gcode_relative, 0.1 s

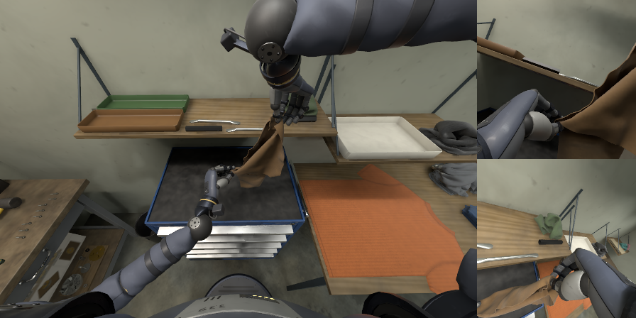R 482 -105 1407, 0 0 -100, 73 -68 0, 0, tips 15 45 122, 21 58 125, 4 53 125, -13 50 121, -27 52 109. L 489 25 1176, 67 -68 -30, -72 -50 -47, 0, tips 15 -40 125, 21 -52 126, 4 -48 125, -12 -47 121, -28 -49 110. Base. Head 0 49. Camera 128 0 1648, 66 0 -75, 0 -100 0

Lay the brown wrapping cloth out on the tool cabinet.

T2 G91 G1 X-0.4 Y0.5 Z-2.0 A-0.3 B0.0 C0.0 S0.0
T2 M100 (thumb) -0.6 4.1 1.4
T2 M100 (index) 0.2 -2.8 1.1
T2 M100 (middle) -0.2 -2.7 0.6
T2 M100 (ring) -0.5 -2.5 0.5
T2 M100 (little) -0.5 -2.0 0.0
